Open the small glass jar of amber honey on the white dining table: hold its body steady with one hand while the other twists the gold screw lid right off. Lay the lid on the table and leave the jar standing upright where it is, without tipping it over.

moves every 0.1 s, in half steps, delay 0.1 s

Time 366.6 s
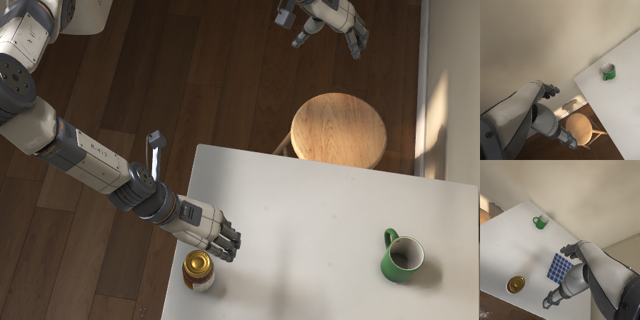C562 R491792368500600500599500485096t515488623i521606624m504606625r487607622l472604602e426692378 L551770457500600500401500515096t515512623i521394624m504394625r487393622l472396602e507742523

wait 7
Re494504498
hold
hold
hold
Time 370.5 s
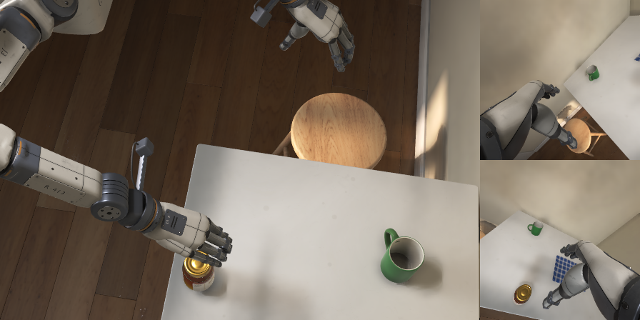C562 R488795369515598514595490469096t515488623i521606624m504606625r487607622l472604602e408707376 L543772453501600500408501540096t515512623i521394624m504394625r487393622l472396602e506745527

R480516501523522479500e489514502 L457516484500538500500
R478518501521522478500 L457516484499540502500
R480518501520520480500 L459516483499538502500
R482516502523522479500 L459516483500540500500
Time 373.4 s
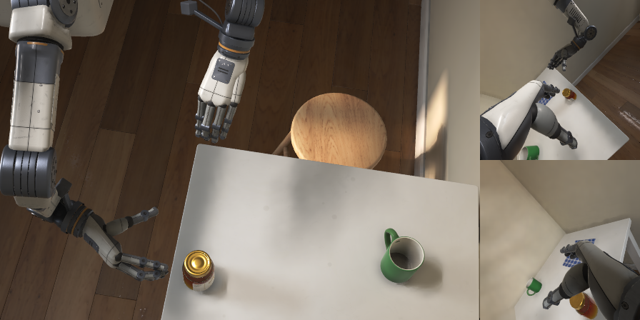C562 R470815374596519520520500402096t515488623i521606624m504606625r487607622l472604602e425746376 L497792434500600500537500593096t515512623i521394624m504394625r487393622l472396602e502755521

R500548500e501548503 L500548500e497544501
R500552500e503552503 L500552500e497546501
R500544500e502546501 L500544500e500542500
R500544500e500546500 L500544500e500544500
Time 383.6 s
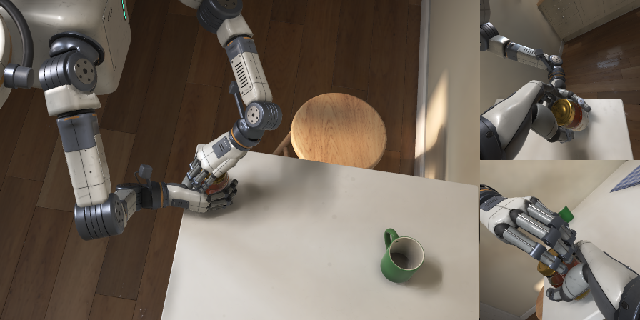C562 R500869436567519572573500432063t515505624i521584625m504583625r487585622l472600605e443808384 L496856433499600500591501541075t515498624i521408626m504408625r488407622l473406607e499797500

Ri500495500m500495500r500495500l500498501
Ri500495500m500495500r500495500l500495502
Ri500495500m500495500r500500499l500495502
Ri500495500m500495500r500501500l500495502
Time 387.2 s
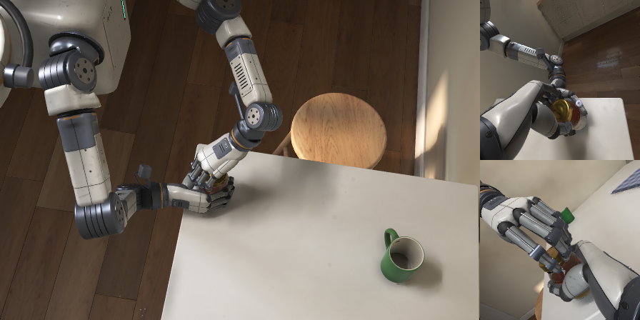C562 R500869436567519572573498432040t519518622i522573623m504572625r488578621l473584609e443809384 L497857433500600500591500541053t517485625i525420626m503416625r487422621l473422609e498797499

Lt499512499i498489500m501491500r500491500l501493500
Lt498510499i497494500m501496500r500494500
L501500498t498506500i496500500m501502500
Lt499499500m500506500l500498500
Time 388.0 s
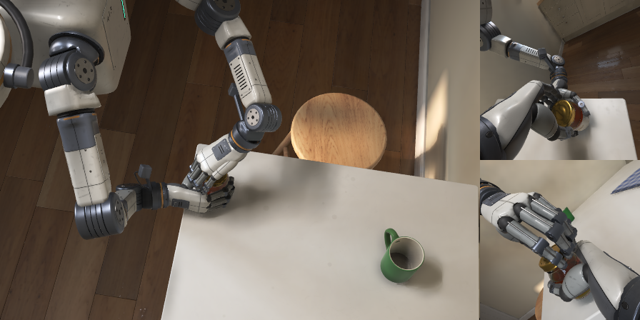C562 R500869436567519571573498432040t519518622i522573623m504572625r488578621l473584609e443809384 L496856432500600500591500541064t515493625i521414626m504414625r487414621l472412609e498797498

L503502499
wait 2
L500504500t500495500i500504500m500505500r500505500l500505500
L500506500
Lt500495500i500504500m500505500r500505500l500504500
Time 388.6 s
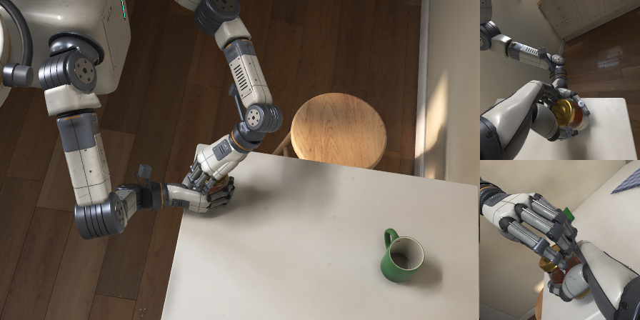C562 R500869436567519571573498432040t519518622i522573623m504572625r488578621l473584609e443809384 L496856432499600500591501541062t515492624i521415626m504415625r487415621l472413609e498797498

Lt500501500i500505500m500505500r500505500l500504500
Lt500501500m500502500r500505500l500505500
Lt500499500i500500499r500505500l500505500
L503502499t501474496i499511498m500506498
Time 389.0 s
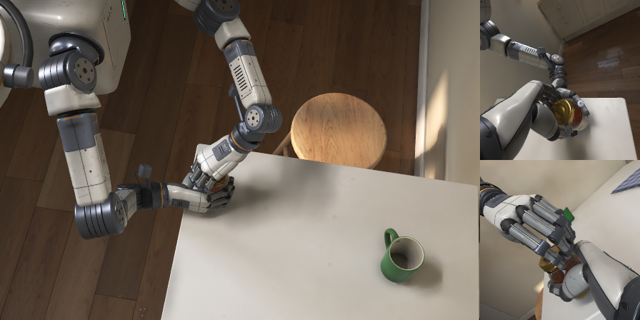C562 R500869436567519571573498432040t519518622i522573623m504572625r488578621l473584609e443809384 L496857432500600500591501541056t515491624i521420626m504420626r487422621l472420609e497797498

Lt504451485i499523495m501513497
Lt507438471i499534490m501519494
Lt507441472
Lt508440471i499537489m501523494r500503500l500503500
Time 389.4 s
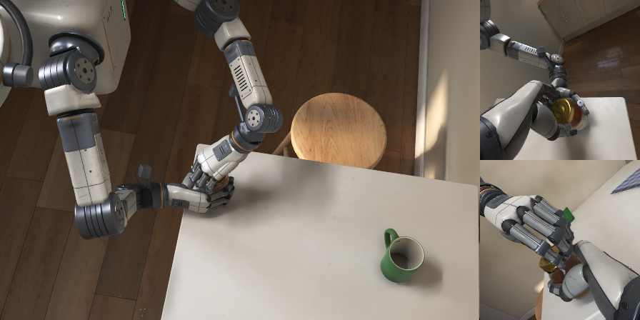C562 R500869436567519572573498432040t519518622i522573623m504572625r488578621l473584609e443809384 L497857432500600500591500541051t514485624i521420625m504420625r487425621l472423609e497797498

hold
Lt508441470
Le503490499
hold
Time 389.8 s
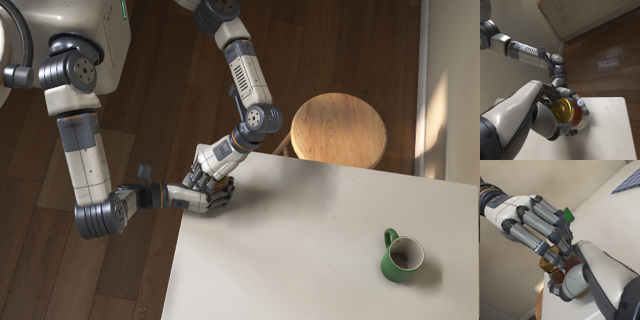C562 R500869436567519571573497432040t519518622i522573623m504572625r488578621l473584609e443809384 L497857432500600500591500541051t514485624i522420625m504420626r487427621l472425609e497797498

L499500497500498500500e506488500
L498502499500472500500e523494536
L500502500500438500500
L500500500499418502500t511441470m500524493r501509498
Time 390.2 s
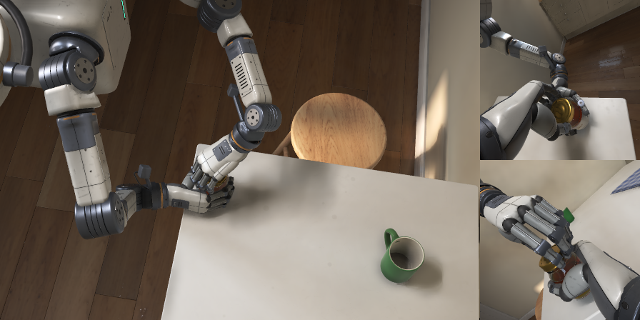C562 R500869436567519572573497432040t519518622i522573623m504572625r488578621l473584609e443809384 L497857432500600500588500548051t512485624i523420625m505419626r487427621l472426609e500795501

Rt503551477r500491499 L503502499500416500500
L506502500501418498500t519441470m499526492
Rt502548479m501491496r500492499 L509502499501424498500
L513502498500430500500t525441469i494530490
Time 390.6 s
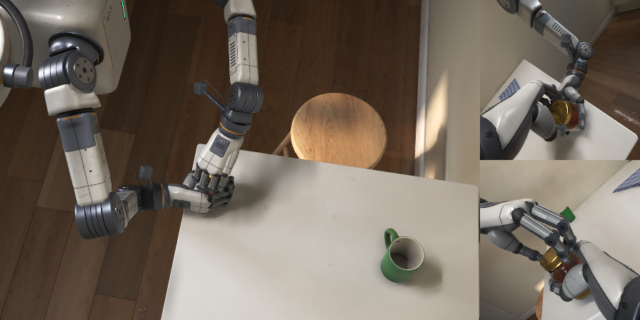C562 R501869436566519573574498433033t519522621i522571623m504568624r487574621l473583609e443809384 L495857432500600500548500588048t502484623i526425625m506418626r487424622l472426609e506794516

L515502501501432498500t528440469m498527491e508484518
L515502501503428499500
L510502502503428499500t523440468i496533489m499526492
L502502501501430498500t508443470i498540487r501498500
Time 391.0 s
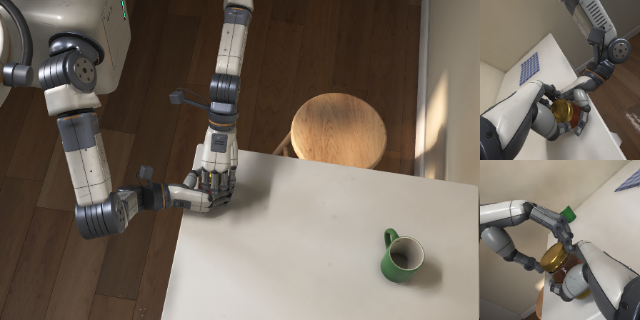C562 R501869437566519573575497434033t518521621i522571623m505568624r487574621l473584609e443809384 L496857431499600500503500600049t521483624i522419626m503419626r486430621l472426609e508791520

L500502500501422498500t499445472r501495501
L498500499500408500500t493447473i502542487m504522493
Rt504548480i498473492r501491498 L501500498500400500500t490448473i503541487m504520493r500503499
L499500497501398498500t490447473m504521493r500508498e460542434
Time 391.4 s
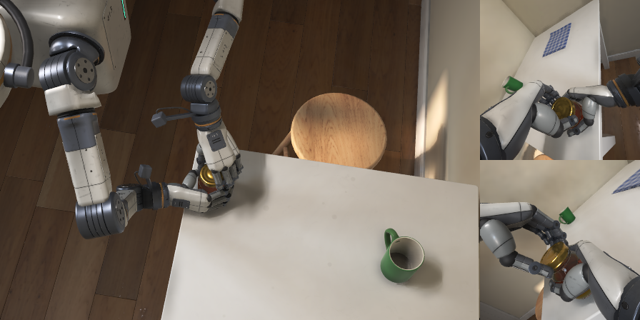C562 R500869436567519572574497432033t518521621i522571623m505568624r487574621l473584609e443809384 L496857432499600500447500585045t534480623i521418625m501422625r488428622l472426609e504800518

L501502496503398499500
L504500499503398499500t491446472i504541487m504523492r501498501
L504500501501412498500t487452478i506537490m504521493r501495501e452516433
L504502501501440498500t484458483i504533492m504519494e471498451
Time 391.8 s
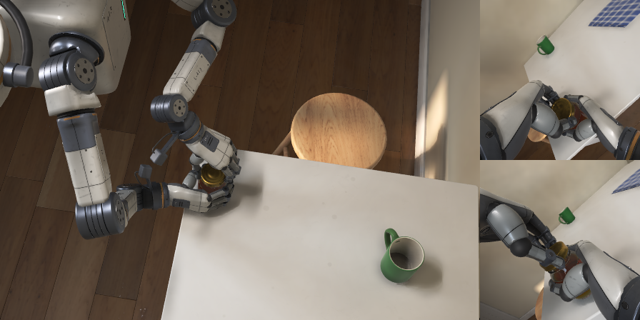C562 R501870436567519572573497432033t519521621i522570622m505568624r488574621l473584609e443809384 L496857431499600499404499527046t530480623i516419625m501421625r487432621l472426609e494808503

L504502501503470499500t486456483i501532492r501502499
Lt493449478i499533490m502521493r501508498
Lt498443473i499535489m501523493
Rt505549479m499491497 Lt501441470i498535489m501524492
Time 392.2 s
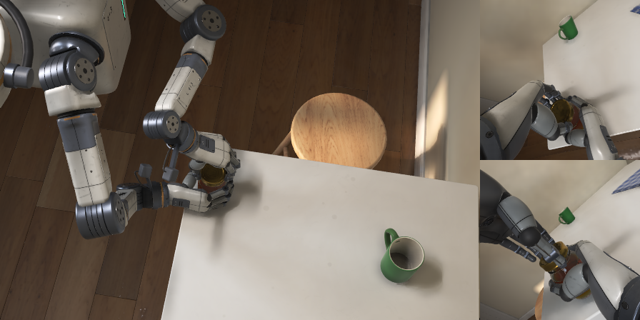C562 R501870437567519571573497432033t518521621i523570622m505568624r488574621l473584609e443810385 L496857430500600499400500498050t517485624i522421625m504420626r488427621l472426609e490808496

Lr501509498
Le508492503
Le513482500
Le515476499
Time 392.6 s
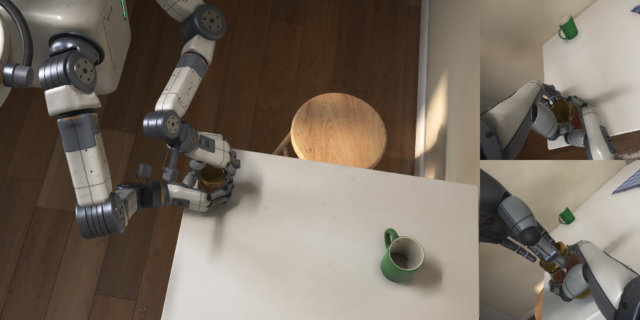C562 R501870437568519571573497432033t519521621i523570622m504568624r488574621l473584609e443810385 L496857431500600499400500498049t517485624i522422625m505420626r488427621l472426609e490807496

L502500505t498466491i499518497m500512497r500505499
L503498503t500501500i500501500m500501500r500501500
L502496501t500502500i500498500m500498500r500498500l500498500
L501494498t499503500i500496500m500496500r500495500l500495500
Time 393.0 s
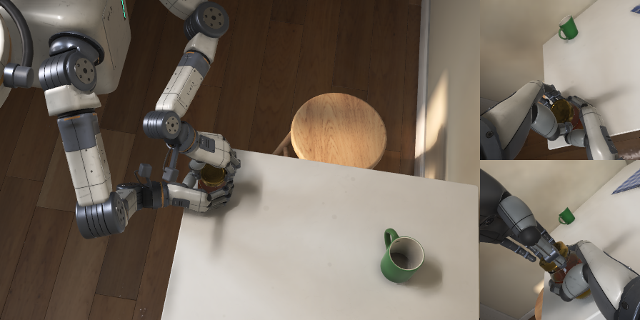C562 R501870437568519571573497432033t519521621i523570622m504568624r488574621l473584609e443810385 L496856431500600499400500498051t517486624i523421626m505419626r488427622l472426609e492804496

L499494497501506498500t498511499i499490500m500490500r500488500l500488500
L501496498500510500500t498516498i499483499m500485499r500484500l500484499e504506508
L501500498500524500500t499509499i499490499m500492499e504518523
L498502499500544500500t499501501i499500500m500500499e506528541
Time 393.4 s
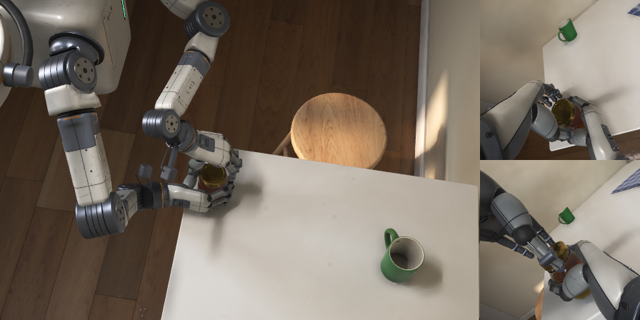C562 R501870436567519572573497432033t520521621i522570622m504568624r488573621l473583609e443809384 L496855430500600500400500501074t516497624i522409626m504409626r488415622l472413609e492804496

L498502499500566500500r500498500e514530561
L500500500500586500500t500497500e521528576
L500500500500598500500t500498500
L499500502500604500500
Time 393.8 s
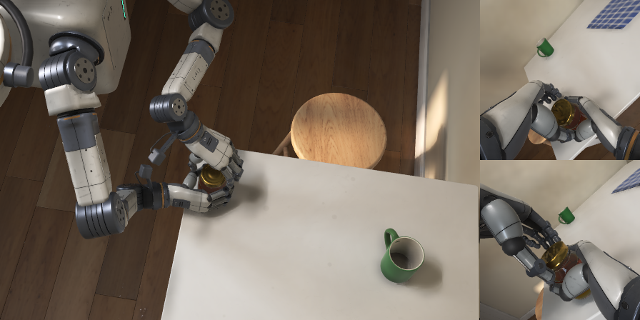C562 R501870436567519572573498432033t520521621i522570622m504568624r488573621l473583609e443809384 L496855430500600500411500546075t515498624i521409626m505408625r488409622l472407608e495810507

L499500502500602500500
L499502502499600502500
L499502502499592502500
L502500501499582502500
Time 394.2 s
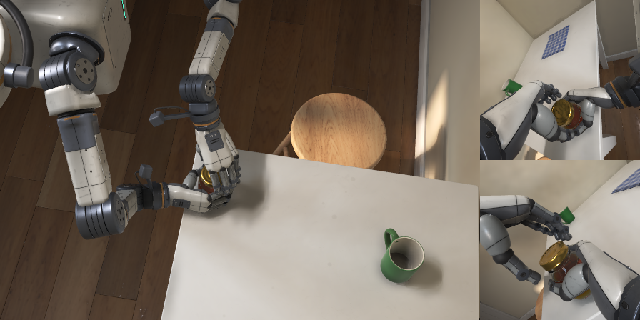C562 R501870436567519572573498432033t520521621i522570622m504568624r488573621l473583609e443809384 L495855431500600500466500594074t515497624i521409626m504408625r488409622l472407608e503804520

L502500501500574500500
L504500499500570500500
L504500499500570500500
L503500499500570500500
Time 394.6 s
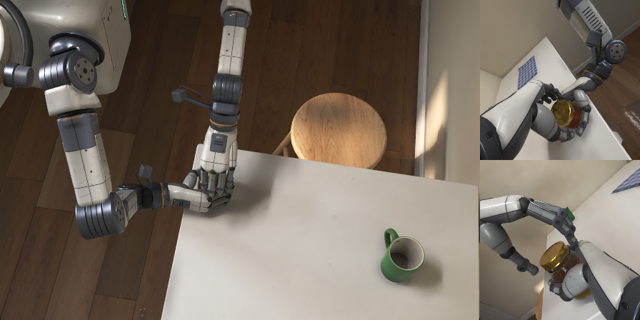C562 R501870436567519572573498432033t520521621i522570622m504568624r488573621l473583609e443809384 L496856431500600500523500597074t515497624i521409626m504408625r488409622l472407608e506797520

L500500500500578500500
L500500500500588500500
L500500500499590502500
L500500500499576502500
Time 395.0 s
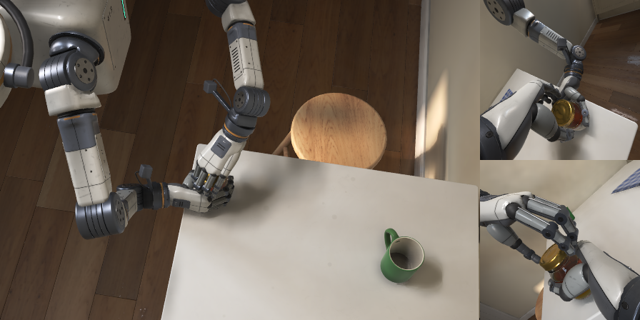C562 R501870436567519572573498432033t520521621i522570622m504568624r488573621l473583609e443809384 L496855431500600500573500569074t515497624i521409626m504408625r488409622l472407608e502798509

L502502501500552500500
Rt503548480m501492497r500491498l501497500
hold
L502500501501500498500
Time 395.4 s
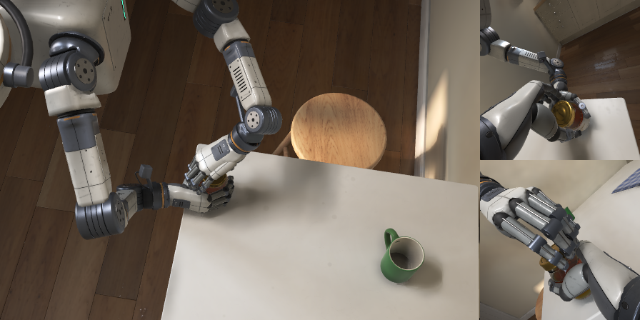C562 R501870436567519572573498432033t520521621i522570622m504568624r488573621l473583609e443809384 L496855431499600500593501536074t515497624i521409626m504408625r488409622l472407608e497796496

hold
L501502498500500500500
L501502498
hold
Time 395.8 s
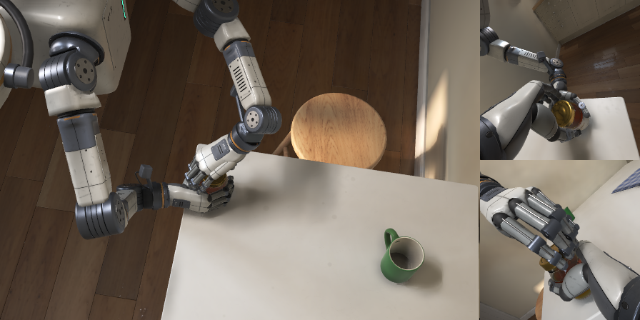C562 R501870436567519572573498432033t520521621i522570622m505568624r488573621l474583609e443809384 L496855431500600500593500536074t515497624i521409626m504408625r488409622l472407608e497796496

hold
Le503492499
Le504486499
L502502501t500490500i500508500m500510501r500509500l501512501
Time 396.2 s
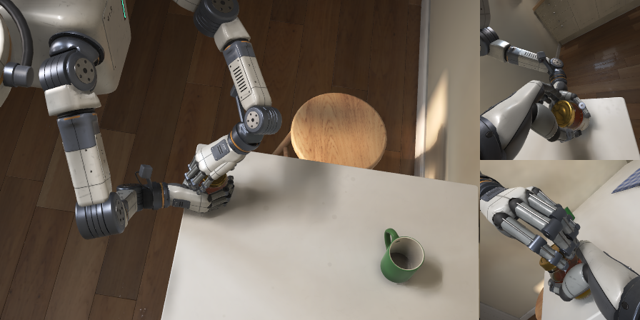C562 R501870436567519572573498432033t520521621i522570622m505568624r488573621l474583609e443809384 L496855431500600500593500535074t515497624i521409626m504408625r488409622l472407608e497795496

L502504501t500488500i500511500m500512501r500512500l501515501
L502506501t500488500i500510500m499512500r500512500l500513500
Lt500495500i500511500l500504500
L501502498500490500500t500495500i500500499m500501500r500502500l500498500e509496510
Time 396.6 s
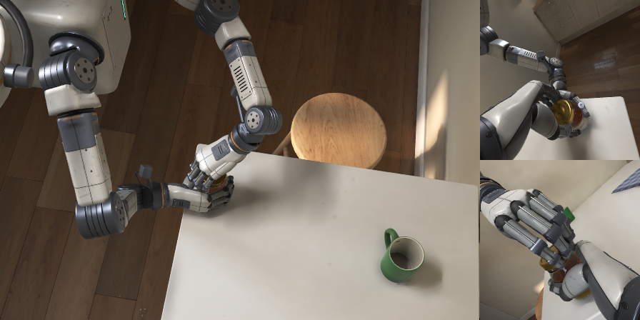C562 R501870436567519572573498432033t520521621i522570622m505568624r488573621l474583609e443809384 L496856431500600500593500536055t515488624i521419626m504419626r488421622l473423609e497794496

L501502498500468500500t501486498i500503499m500502499e523498541
L501502498500442500500t501478497i499506499m501504499
L500502500500422500500t502480497i499508499
L499500497500416500500t502478497i499513499m500510499r500503500l500503500
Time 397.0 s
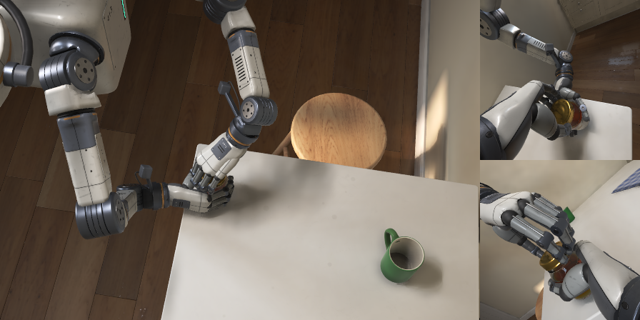C562 R501870436567519572573498432033t520521621i522570622m505568624r488573621l474583609e443809384 L496856431500600500579500562053t514486624i521419625m504418625r488422622l473420609e502794504

L499500497500420500500e525478554
L499502496499430502500m500511498
L501502498499438502500
L501502498499438502500e506494519
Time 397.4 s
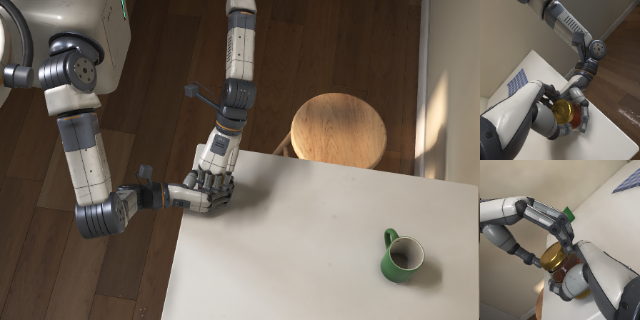C562 R501870436567519572573498432033t520521621i522570622m505568624r488573621l474583609e443809384 L496856431500600500534500594052t515486624i521420625m504419626r488425622l473423609e507790516

L501502498499436502500e496532524
L501502498499436502500e489550519
L503502499500430500500
L503502497500418500500
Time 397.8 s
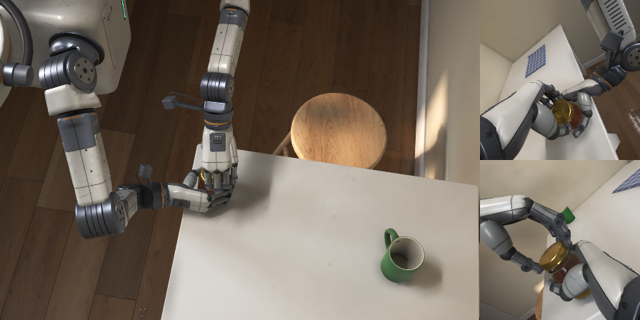C562 R501870436567519572573497432033t520521621i522570622m505568624r488573621l474583609e443809384 L496856431499600500489500599052t514486624i521420626m504419626r488425622l473423609e507794520

L503502497498406499500
Rt502548480i498474493m500493498r501490497l501496500 L505502498498400499500
L506502496501398498500e459540436
L506502496501396498500
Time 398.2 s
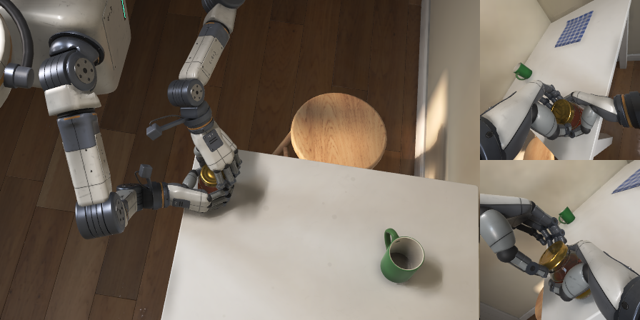C562 R501870437567519572573497432033t519521621i523570623m505568624r488573621l474583609e443809384 L496856431499600499428500569052t515486624i521420626m504419626r488425622l473423609e501804515

Rr500491497l500495501 L505502498501404498500
L506502500501420498500e456514439
L504500501501442498500e474496454
L502498501500470500500
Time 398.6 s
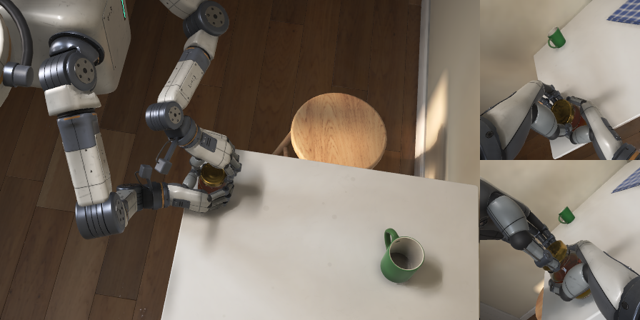C562 R501870436567519572573498432033t519521621i523570623m505568624r488573621l474583609e443809384 L496855430500600499401500512052t516486625i521420626m504419625r488425622l473423609e491810501

L502494501
L500492500502500501500
L501492498
hold
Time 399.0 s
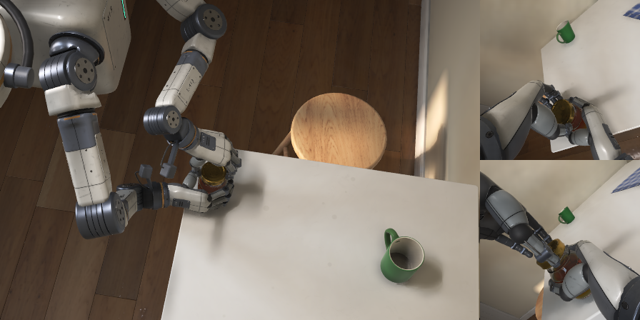C562 R501870436567519572573498432033t519521621i523570623m505568624r488573621l474583609e443809384 L496854431500600500400500504052t516486625i521420626m504419625r488425622l473423609e490809497

L500500500500500500500
hold
hold
L501488498
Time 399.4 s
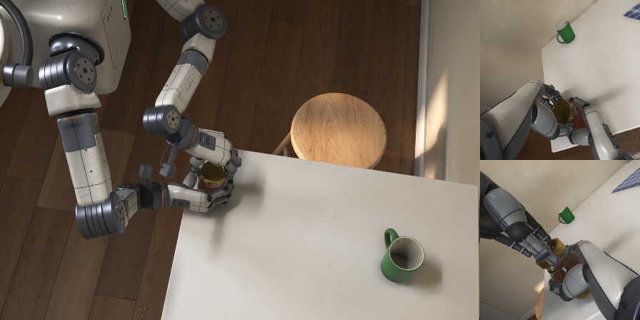C562 R501870436567519572573498432033t519521621i523570623m505568624r488573621l474583609e443809384 L496854431500600500400500504052t516486625i521420626m504419625r488425622l473423609e490808497

R494510498 L503476499
R496498494 L501466496500504500500
R495484490503502503500 L503466499500508500500
R495478473502510501500 L503478499500516500500t500478496
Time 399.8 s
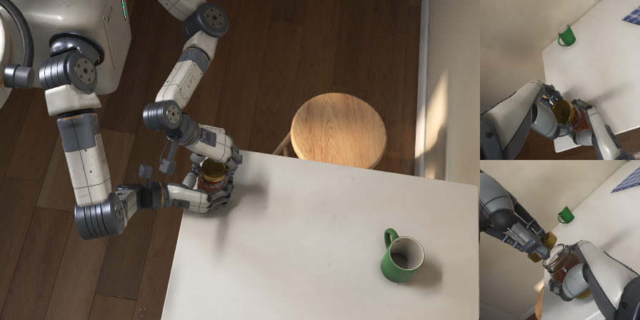C562 R500869436567520572573499432032t519522621i523571623m504568624r488573621l473583609e443809384 L497848430500600500400500506052t516486625i521420626m504419625r488425622l473423609e491807497

R496476454501518498500t504547480i497473492l501496500e488478485 L504492499500524500500
R493486431500526500500 L507498498500530500500
R495492415500532500500 L509500499500534500500
R492498412500534500500t505547481l501496500 L508502501500534500500e523488530
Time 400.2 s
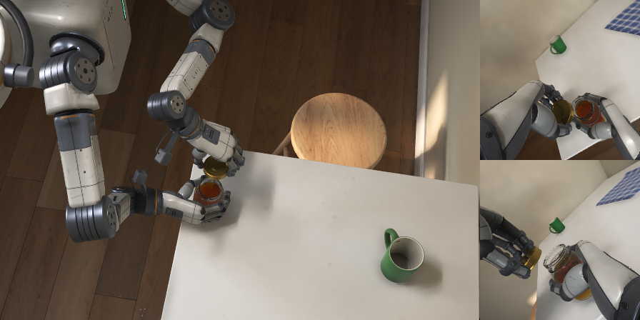C562 R499866424577519561562500422032t518522621i519571622m504566624r488571620l473581609e440805381 L498846430500600500403500524052t515486625i521420626m504419625r488425622l473423609e494805500

R489500409500536500500 L508504501500534500500
R487500412500534500500 L507516498500530500500
R487500414499534502500l501496500 L504534499500526500500
R487500414499534502500e493490495 L504558501500518500500e489534524
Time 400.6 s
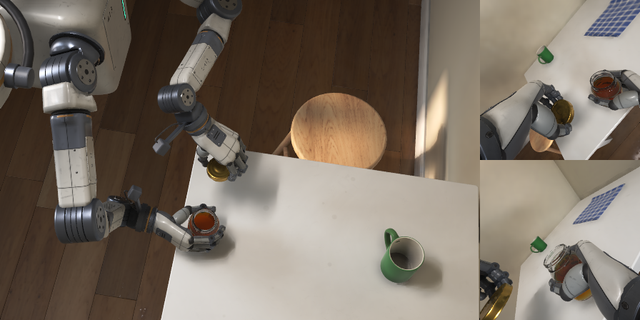C562 R497866404590519540540500409032t519522621i519571622m504566624r488571620l473580609e435803379 L500849430500600500411500546052t515486625i521420626m504419625r488425622l473423609e498803506

R488500410500536500500 L504576501500512500500e472558524
R491498420500530500500 L503582499e464560517
R491498431499526502500 L503582499498502499500e462552510
R494502451499518502500l500496500 L500570500e465542508
